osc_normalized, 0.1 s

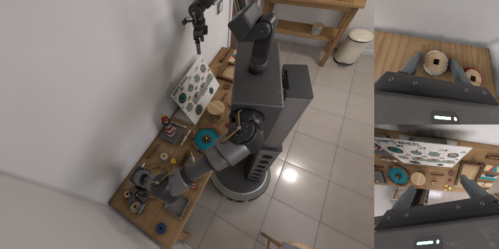R 339 -348 451, 0 0 -100, 0 -100 0, 110. L 614 533 21, 31 66 -68, 91 -42 0, 72. Base. Camera 135 594 1118, 22 -50 -84, -97 -20 -14

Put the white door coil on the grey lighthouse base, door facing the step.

[0.000, 0.000, 0.000, 0.000, 0.000, 0.000, -1.00, 0.000, -0.003, -0.003, 0.000, 0.000, 0.000, -0.31, 0.000, 0.000, 0.000]
